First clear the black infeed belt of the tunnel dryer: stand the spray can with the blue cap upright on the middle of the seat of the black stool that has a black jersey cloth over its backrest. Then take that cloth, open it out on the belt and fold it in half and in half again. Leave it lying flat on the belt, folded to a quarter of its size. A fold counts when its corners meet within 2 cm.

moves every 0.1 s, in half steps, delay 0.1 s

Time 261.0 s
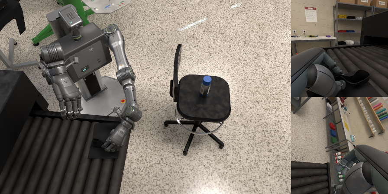C555 R410704377475590464569490428036t517529648i525583649m504583649r485584645l468586630e369723450 L424806381434573483513534593000t518453647i525436649m505437648r485441644l468440630e450791496

hold
hold
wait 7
L497498505496500502500
L494498501492500502500
L493500496489500502500
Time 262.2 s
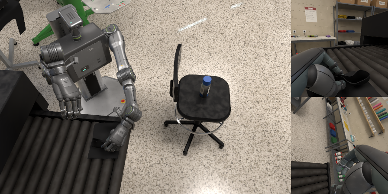C555 R410704377475590464569490428036t517529648i525583649m504583649r485584645l468586630e369723450 L424806381434573482513535593000t518453647i525436649m505437648r485441644l468440630e451793496

L493498496487498501500
L492498497487498501500
L493498500487500501500
L496498502
hold
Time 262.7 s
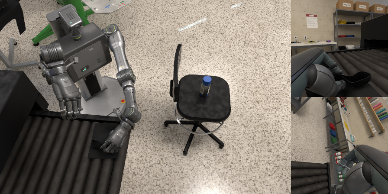C555 R410704377475590464569490428036t517529648i525583649m504583649r485584645l468586630e369723450 L422807379433570476512543590000t518453647i525436649m505437648r485441644l468440630e450796496

hold
hold
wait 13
Lt501489496i499508497m500502499r500499500l500498500
L498498506497498498500t500498499i499500499m500496500r500493500l499492500
L497496505492496497500t500502501i500498500m500496501r500492500l500492500
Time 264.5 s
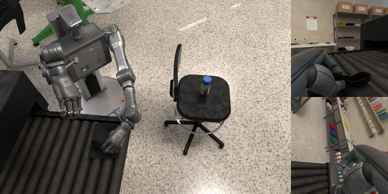C555 R410704377475590464569490428036t517529648i525583649m504583649r485584645l468586630e369723450 L422807378433570475513544589000t518453647i525436649m505437648r485441644l468439630e450795496

L496496502488496497500t500507501i500494500m500493501r501491500l500490500
L497494501483496496500t500506502i500496500m499496501r500495500l500495500
L497492498478496498500t500507501i500494500m499495500r500494500l500494500
L495494497473496497500t500501500i500499500m500499500r500498500l500498500
L494492494472494496500t500503500i500496500m500497500r500496500l500496500
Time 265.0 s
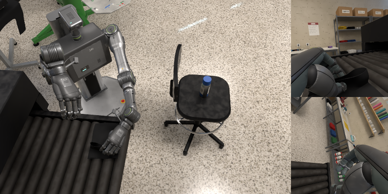C555 R410704377475590464569490428036t517529648i525583649m504583649r485584645l468586630e369723450 L422806377435569467511552585012t518459648i525430649m504430649r485430644l467427630e450803497

L495490492470494495500t500500499i500499500m500499500r500499500l500499500
L497484493472494496500t500504500i500496500m500496500r500496500l500496500
L499478494475496498500t500501500i500499500m500499500r500499500l500499500
L503468499483496501500t500504500i500496500m500496500r500496500l500496500
L505456508490498501500t500502500i500499500m500499500r500499500l500499500
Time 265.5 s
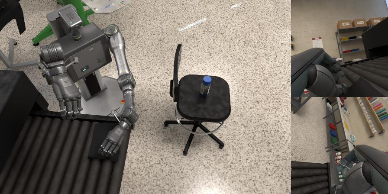C555 R410704377475590464569490428036t517529648i525583649m504583649r485584645l468586630e369723450 L421803373439562450510568572019t518462648i525426649m505426649r485425644l468422630e449811498

L510436518500500500500t500505500i500496500m500496500r500496500l500496500
L515420529508500498500t500507500i500494500m500493500r500493500l500494500
L521404542518502502500i500494500l500494500
L525398557525506502500
L530398572533508504500
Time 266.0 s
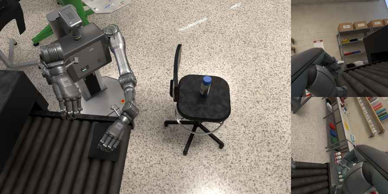C555 R410704377475590464569490428036t517529648i525583649m504583649r485584645l468586630e369723450 L424790377439562450510568573034t518470648i525419649m504418649r485418644l468416630e452807498

L535406582537508505500
L537418590540506504500
L536432592540506504500
L530450583536506504500
L523466567529504502500
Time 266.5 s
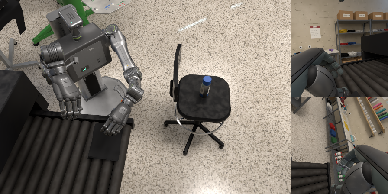C555 R410704377475590464569490428036t517529648i525583649m504583649r485584645l468586630e369723450 L431771394435571471511546588036t518471648i525418649m504417649r485417644l468415630e462795500

L515480543
hold
L501496510503502499500
hold
hold
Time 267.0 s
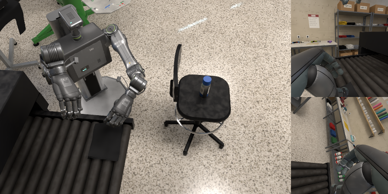C555 R410704377475590464569490428036t517529648i525583649m504583649r485584645l468586630e369723450 L434767403434573482512535593036t518471648i525418649m504417649r485417644l468415630e466791502

hold
hold
L500498500
L501498498
hold
hold
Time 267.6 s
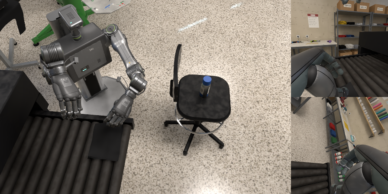C555 R410704377475590464569490428036t517529648i525583649m504583649r485584645l468586630e369723450 L434767403434573482513534593036t518471648i525418649m504417649r485417644l468415630e466791502

hold
L521508501503496507500
L547518497506490513500
L584534492509482523500
L607544488512478529500
L621554485514474533500
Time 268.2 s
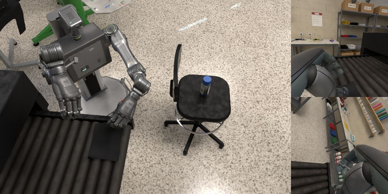C555 R410704377475590464569490428036t517529648i525583649m504583649r485584645l468586630e369723450 L439769402432570481508533594036t518471648i525418649m504417649r485417644l468415630e469792503

L618558483514474533500
L606564483514474533500
L590568482513474532500
L571576482512474529500
L555584481513476528500
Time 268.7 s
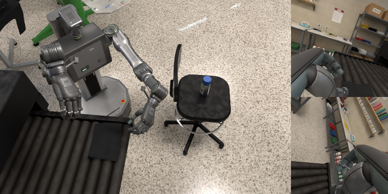C555 R410704377475590464569490428036t517529648i525583649m504583649r485584645l468586630e369723450 L465782397419553473481520596036t518471648i525418649m504417649r485417644l468415630e478797508

L539590480512478526500
L526596478512478526500
L512602477511480524500
L502606478511480524500
L496608476511480524500
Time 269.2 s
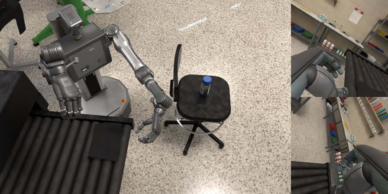C555 R410704377475590464569490428036t517529648i525583649m504583649r485584645l468586630e368723450 L474802391415538464463505593036t518471648i525418649m504417649r485417644l468415630e479809510

L495610478511480524500
L494608477509480523500
L494606480509480523500
L495590482509484520500
L494568487507488514500
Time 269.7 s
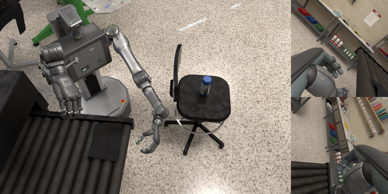C555 R410704377475590464569490428036t517529648i525583649m504583649r485584645l468586630e369723450 L473826384415526454450490586036t518471648i525418649m504417649r485417644l468415630e473821511

L496538495505492508500
hold
L500502504
hold
hold
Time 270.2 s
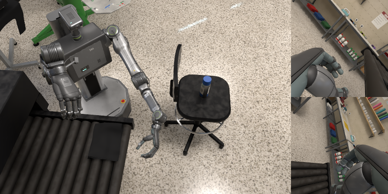C555 R410704377475590464569490428036t517529648i525583649m504583649r485584645l468586630e369723450 L473835382416522450446483583036t518471648i525418649m504417649r485417644l468415630e471822510

hold
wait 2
L496494507
L495494508
hold
L497496508
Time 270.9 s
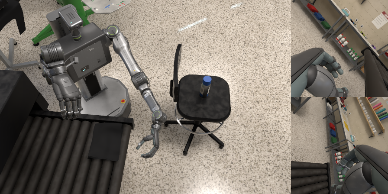C555 R410704377475590464569490428036t517529648i525583649m504583649r485584645l468586630e369723450 L473835382416522450446483583036t518471648i525418649m504417649r485417644l468415630e471823510

hold
hold
hold
hold
hold
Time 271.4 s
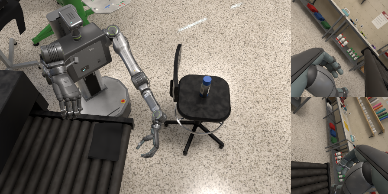C555 R410704377475590464569490428036t517529648i525583649m504583649r485584645l468586630e369723450 L473835382416522450446483583036t518471648i525418649m504417649r485417644l468415630e471823510

hold
hold
hold
